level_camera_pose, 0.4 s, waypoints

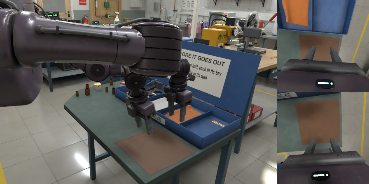R 35 430 716, 20 97 14, 60 0 -80, 50. L 171 430 816, 7 100 6, 60 1 -80, 50. Base. Camera 562, 1 37 93, 100 -3 0
R509607429520597514560500420050 L543608454507600506560501420050 B500500500

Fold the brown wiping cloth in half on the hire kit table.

R503635430518597514560500420050 L537634457505600505560500420050
